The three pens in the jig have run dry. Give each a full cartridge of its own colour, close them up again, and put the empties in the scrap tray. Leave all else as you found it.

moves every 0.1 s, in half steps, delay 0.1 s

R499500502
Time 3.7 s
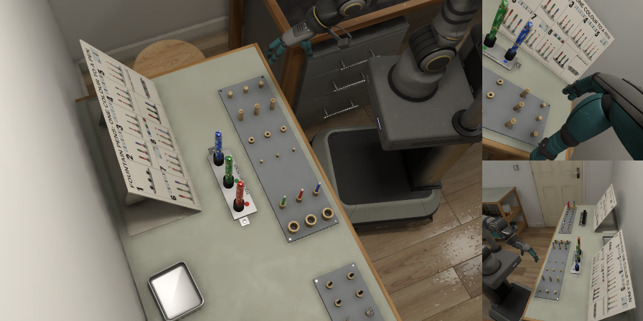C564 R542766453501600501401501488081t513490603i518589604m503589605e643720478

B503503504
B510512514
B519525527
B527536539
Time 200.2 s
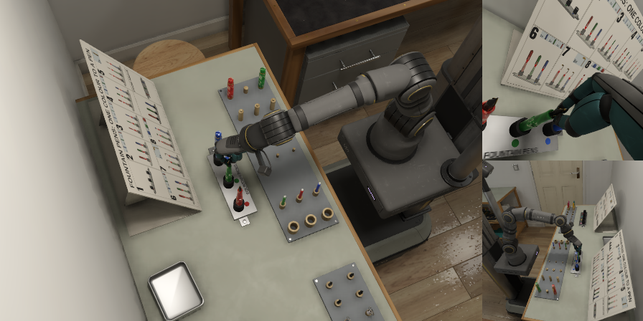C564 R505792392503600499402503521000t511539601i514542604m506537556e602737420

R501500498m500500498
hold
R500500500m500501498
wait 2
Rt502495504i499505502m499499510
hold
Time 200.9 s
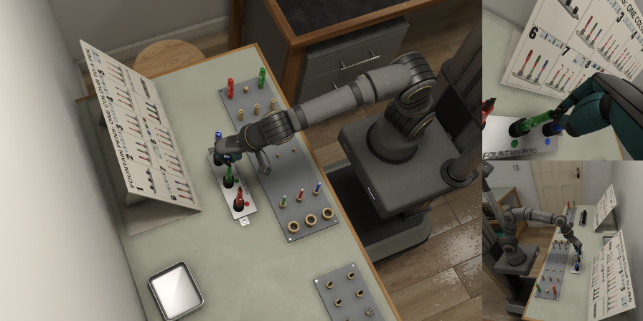C564 R504792392503600499402503521000t511539601i514542604m506538553e602737420

Rt502498503
Rt502499500i500498499m500500502
Rt503507498i502490497m500500499
Rt504512495i503484494m501500497
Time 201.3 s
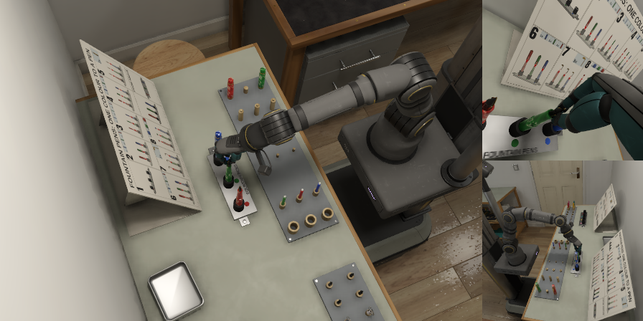C564 R505792392503600499402503521000t511537604i514545605m505536562e602737420

Rt504513495i503485494
Rm500500497
R500500500t504511495m500500497
hold
Ri502488495m500500498
Rt504503499i501497499m500499503
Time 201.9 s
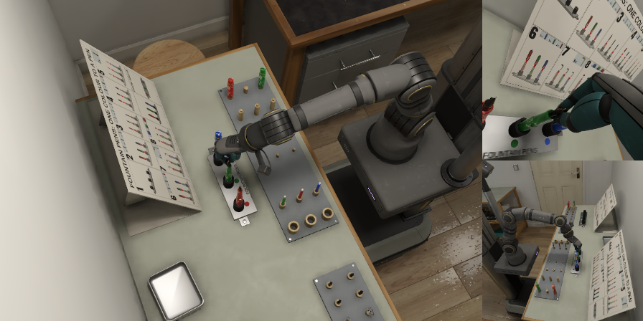C564 R504792393503600499402503521000t510541602i514541604m505537557e602737420

Rt502485504i499514503m499501520
Rt501463505i500535503m498524543
Rt501456502i502544499m498546543
Rt502465498i503532497m499545526
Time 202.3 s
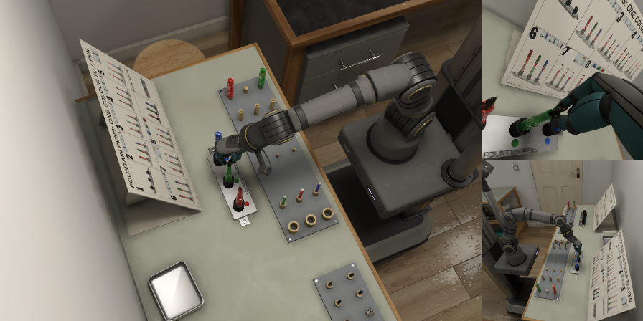C564 R505792392503600499402503521007t511527606i514556608m504538580e602737420

Rt502479496i502517496m500528506
Ri501506498m500515499
Rm500509499
hold
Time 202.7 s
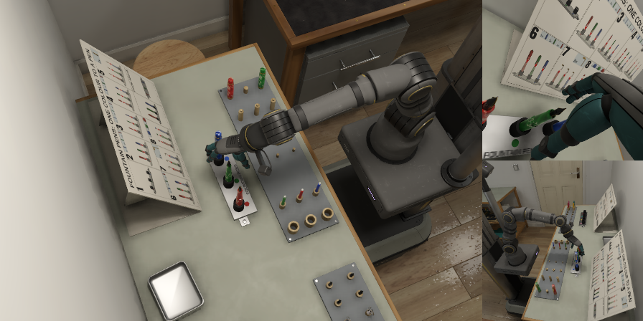C564 R505792392503600499402503521081t513492604i517588605m503584605e602737420

Rt500505501i500499500m500498500
R500502500t500511501i500493500m500490500
R501508498t500515501i500489500m500487500
R501514496502500501500t499512500m500488500
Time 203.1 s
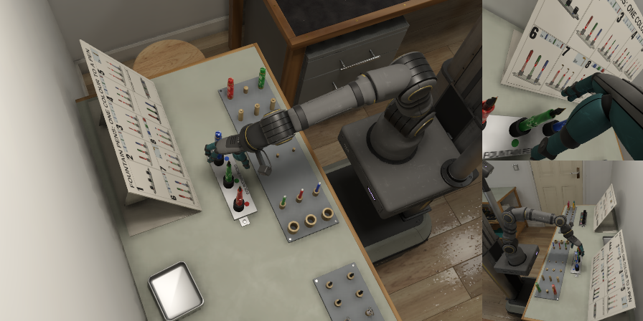C564 R505792392503600499402503521076t513495604i517584606m503585605e602737420

R504520495t499511499i501491499m500488500
R504522495503500503500t500512500i500488500m500488500
R504520495t500512500i500488500m500488500
R501516496t500505500m500495500
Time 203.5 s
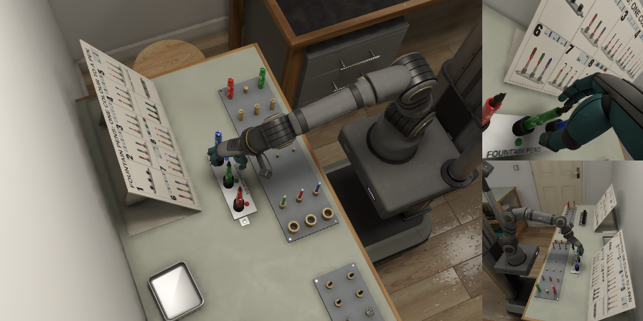C564 R505794392502600500402502521046t512511604i518570605m503569605e602737419

R501510496t500503500i500495500m500495500
R501506498t500499500i500499500m500499500
Rt500504499i500497499m500498499
Rt500502500i500498500m500498500
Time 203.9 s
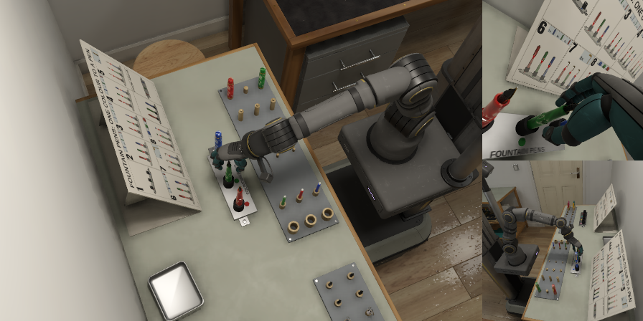C564 R505796391501600501402501521032t513517605i517562605m503561605e602737419

Rt500503500i500498500m500499500
Rt500499501i500501501
Rt500503500i500499500m500499500
Rt500499500i501500500
Rt500500499
Rt500499500
Rm500501500
Rt500501500i499499500m500499500
R498500499t500505500i499495500m500496500
R499500498
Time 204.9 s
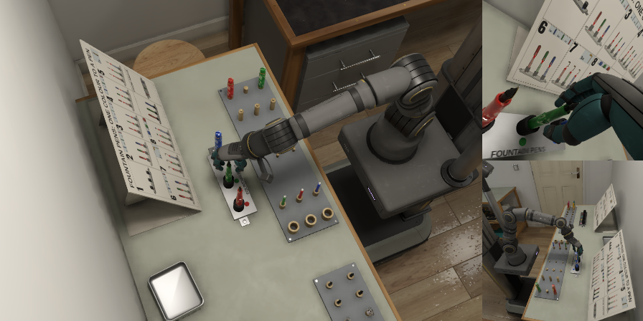C564 R505797391501600501402501521028t513519604i518560605m503559605e602737419

Rt500504500i500495500m500496500
Rt500504500i500495500m500496500
Ri500495500m500496500
Rt500504500i500495500m500496500
